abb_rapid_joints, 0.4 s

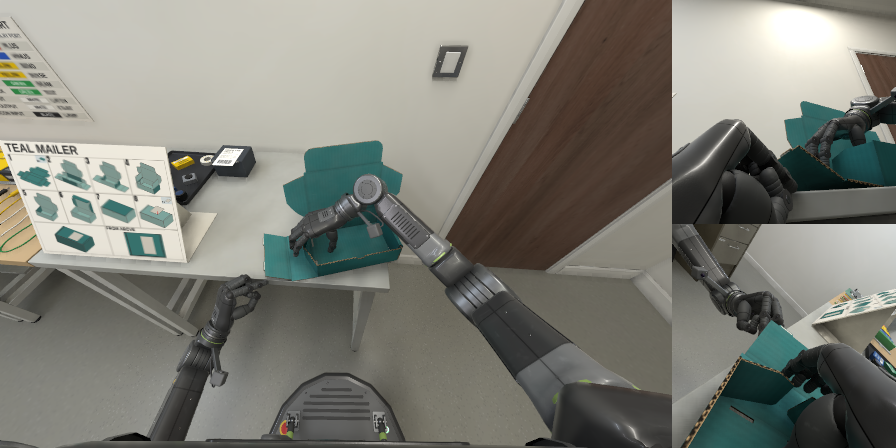R joints 52 11 -47 80 85 -79 -56, 440 65 888, -6 23 -97, -24 94 24, 80, tips 15 -1 124, 21 95 126, 4 93 126, -13 94 122, -27 94 107. L joints -20 13 6 95 -25 58 68, 358 193 853, 67 -74 -10, -32 -16 -94, 0, tips 21 -44 80, 17 -48 125, 7 -43 74, -10 -40 67, -22 -39 60. Torso joints 295. Base. Camera 90 2 1384, 67 1 -74, 1 -100 0
T_ROB_R: MoveAbsJ [51.6,11.5,-47.2,80.5,85.2,-79.3,-56.1], vmax, fine, tool0;
T_ROB_R: g_MoveTo 80.2;
T_ROB_R: Set_thumb [14.9,-1.2,124.4];
T_ROB_R: Set_index [21.3,94.5,125.7];
T_ROB_R: Set_middle [3.9,93.4,125.5];
T_ROB_R: Set_ring [-12.7,93.6,121.9];
T_ROB_R: Set_little [-27.3,94.0,107.0];
T_ROB_L: MoveAbsJ [-19.8,13.2,5.9,95.0,-25.4,58.3,68.0], vmax, fine, tool0;
T_ROB_L: g_MoveTo 0.0;
T_ROB_L: Set_thumb [20.8,-43.8,80.3];
T_ROB_L: Set_index [17.2,-47.9,124.5];
T_ROB_L: Set_middle [6.6,-43.4,74.2];
T_ROB_L: Set_ring [-10.1,-40.2,66.5];
T_ROB_L: Set_little [-22.3,-38.8,59.9];
Set_torso [294.7];
Set_base [0.0,0.0,0.0];

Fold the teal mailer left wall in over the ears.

T_ROB_R: MoveAbsJ [51.5,12.3,-46.8,80.3,85.8,-79.8,-57.0], vmax, fine, tool0;
T_ROB_R: g_MoveTo 96.0;
T_ROB_R: Set_thumb [14.9,-12.2,123.4];
T_ROB_R: Set_index [21.4,105.7,124.6];
T_ROB_R: Set_middle [3.9,105.4,125.5];
T_ROB_R: Set_ring [-12.8,105.8,122.0];
T_ROB_R: Set_little [-28.2,103.7,102.2];
T_ROB_L: Set_thumb [20.7,-44.6,80.4];
T_ROB_L: Set_index [16.7,-47.8,124.4];
T_ROB_L: Set_ring [-10.1,-40.4,67.2];
T_ROB_L: Set_little [-22.5,-38.2,60.4];
Set_base [-0.1,0.0,0.0];
